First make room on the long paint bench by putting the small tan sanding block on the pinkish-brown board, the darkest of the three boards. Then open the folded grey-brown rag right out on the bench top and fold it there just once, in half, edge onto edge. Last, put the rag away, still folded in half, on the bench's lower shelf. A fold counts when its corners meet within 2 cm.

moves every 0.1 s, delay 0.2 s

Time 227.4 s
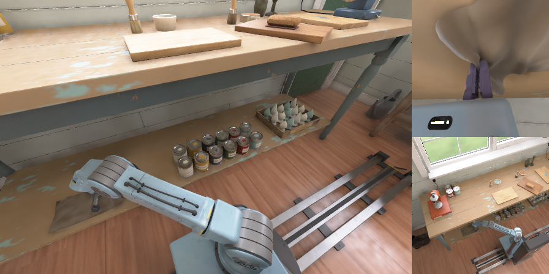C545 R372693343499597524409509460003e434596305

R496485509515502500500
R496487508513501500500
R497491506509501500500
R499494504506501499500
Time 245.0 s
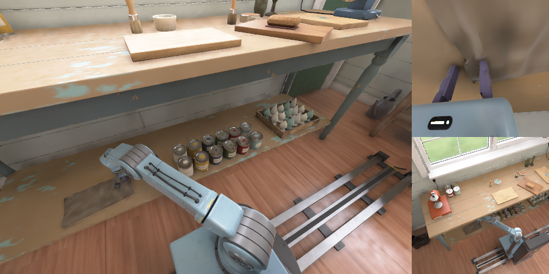C545 R384702366499600499410498457041e443608330

hold
hold
hold
R501501500500500500488
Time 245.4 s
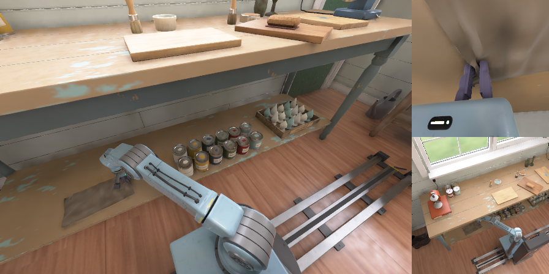C545 R384702366499600499410498457012e443608330

R501500500
hold
hold
hold
hold
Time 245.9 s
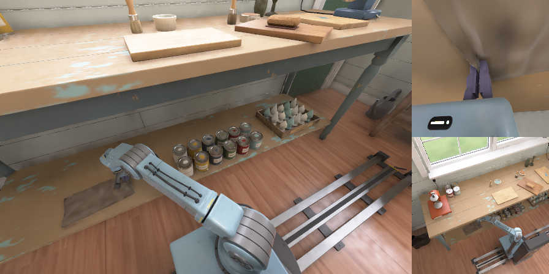C545 R384702366498600499410498457003e443607330

R499494499503498502500
R498487497507495503500
R497482496511493505500
R497483495512491506500
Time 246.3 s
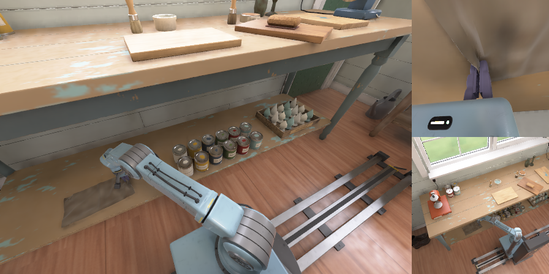C545 R384700366497600502411498455002e443602328

R497485494511488507500
R497489494510486507500
R496491493509485507500
R496491493508484507500
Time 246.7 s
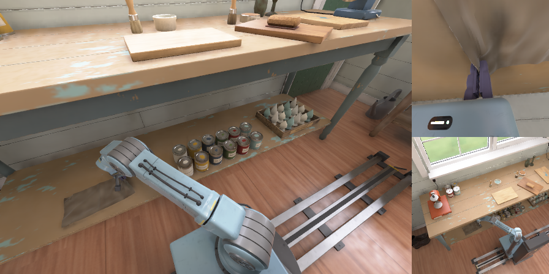C545 R383694364488598515417498444002e443592323

R496493492507484506500
R495495492506484506500
R496497491504483504500
R497498492502482502500
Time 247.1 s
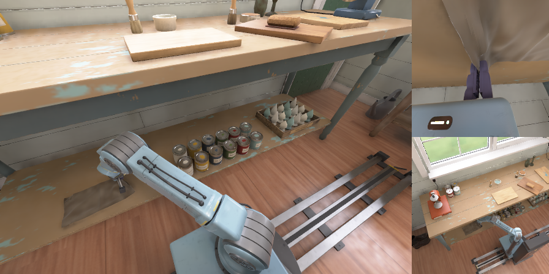C545 R381690360472593523435499424002e445584321

R496499491500481501500
R496501491500481501500
R496501490500481501500
R496502490500482501500
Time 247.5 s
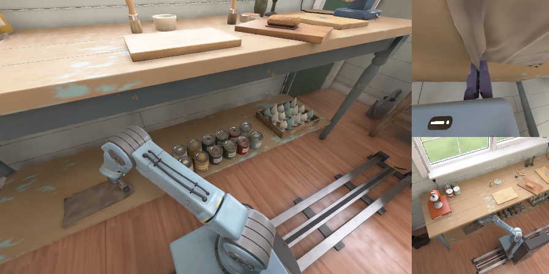C545 R379689357463591517458500409002e449583328

R496502490500482500500
R497503490500481498500
R497503491500482496500
R497505491500483495500
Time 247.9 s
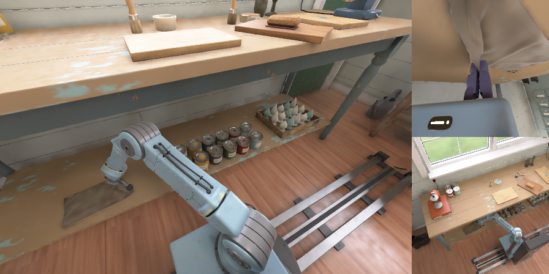C545 R378690353460591508481500402002e452584333

R497505490500482494500
R498505491500482494500
R498506491500482494500
R498507491500483493500
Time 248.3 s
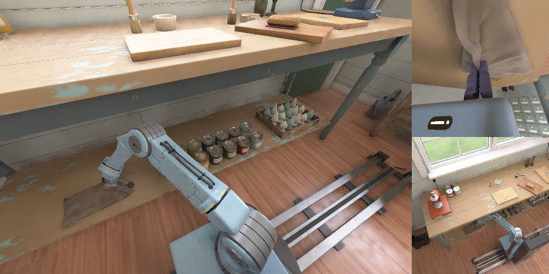C545 R376692349466594498508501400002e454590339

R498507492502485491500
R499508493504487489500
R499509495505489488500
R500509496505492488500
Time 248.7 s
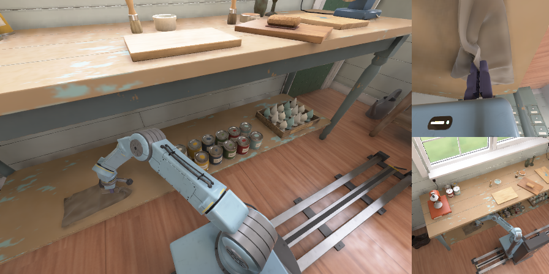C545 R376695345480598493535500406002e450598337

R500506497504494491500
R500504498503496494500
R500502500
hold
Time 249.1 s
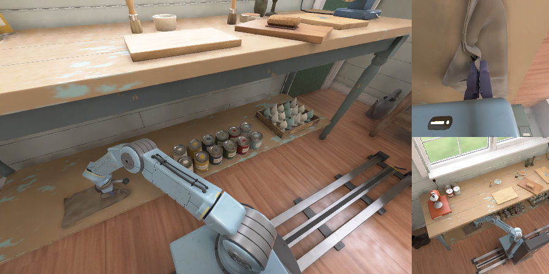C545 R375698343495600497545500411002e445602331

hold
hold
R501500498500500500512
R501500497500500500516
R502499495
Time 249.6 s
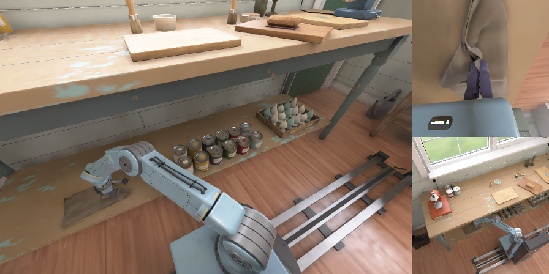C545 R375698343497600498546500411002e444603330

R504499493500500500514
R505497489
R504495487500500500513
R499487490
